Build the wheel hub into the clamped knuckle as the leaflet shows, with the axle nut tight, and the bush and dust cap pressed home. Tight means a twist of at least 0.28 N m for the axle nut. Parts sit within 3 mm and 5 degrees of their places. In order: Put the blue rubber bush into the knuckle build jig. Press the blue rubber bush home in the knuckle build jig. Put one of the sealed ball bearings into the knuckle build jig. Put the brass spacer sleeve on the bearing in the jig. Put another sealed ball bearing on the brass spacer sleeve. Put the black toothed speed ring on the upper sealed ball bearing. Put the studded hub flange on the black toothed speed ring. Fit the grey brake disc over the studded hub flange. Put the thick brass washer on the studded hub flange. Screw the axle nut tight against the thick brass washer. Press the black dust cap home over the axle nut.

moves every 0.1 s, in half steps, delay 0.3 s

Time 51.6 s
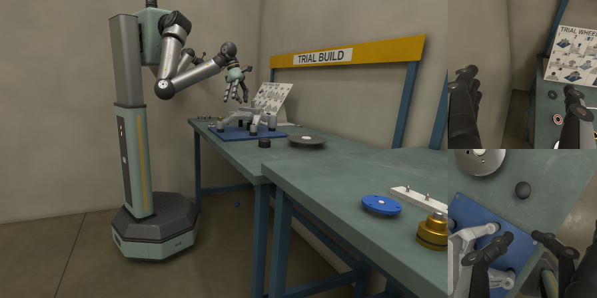C516 R524531550530593478441500419026t500477645i523602629m500521646r477602629e433521550 L477499763578553532538500408126t500576645i523426647m500426647r477426647e404524701

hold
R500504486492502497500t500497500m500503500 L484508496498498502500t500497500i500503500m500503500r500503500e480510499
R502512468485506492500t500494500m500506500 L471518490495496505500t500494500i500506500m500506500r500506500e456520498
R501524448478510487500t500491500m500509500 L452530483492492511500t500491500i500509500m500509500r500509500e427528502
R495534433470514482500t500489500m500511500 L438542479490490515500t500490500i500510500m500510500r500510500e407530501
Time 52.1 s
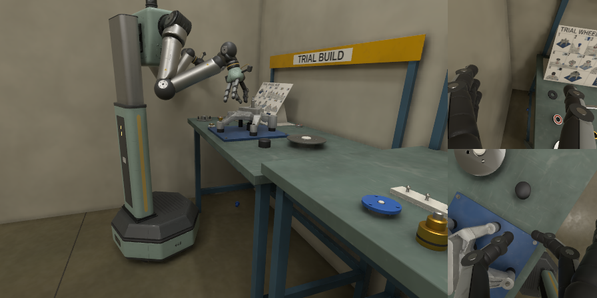C516 R525531549530593478441500419027t500477645i523602629m500521646r477602629e433521550 L477499763578553532538500408126t500576645i523426647m500426647r477426647e403524701

R482546427471518480500t500491500 L429550474488490514500t500490500i500510500m500510500r500510500e396526506
R466554425476520483500 L427552472488490516500t500492500i500510500m500510500r500510500e389516517
R453560429481518489500 L427554472485488518500t500494500i500511500m500511500r500511500e385506524
R444560436486516498500 L427556472485488518500t500494500i500511500m500511500r500511500e392498523
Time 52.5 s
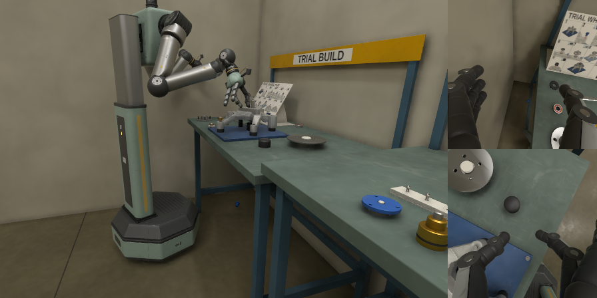C516 R525537537536584459434492425046t500468645i523602629m500531646r477602629e421514544 L466507759571562533544498410110t500565645i523437647m500437647r477437647e383530702

R440558437487514506500 L427556472485488518500t500494500i500511500m500511500r500511500e397492518
R438552435488510512500 L425556471485488518500t500492499i500511500m500511500r500511500e404488511
R439548429487506518500 L427556472487488518500t500492499i500511500m500511500r500511500e411484504
R440544427487504520500 L427556474487488518500t500491500i500512500m500512500r500512500e419482499
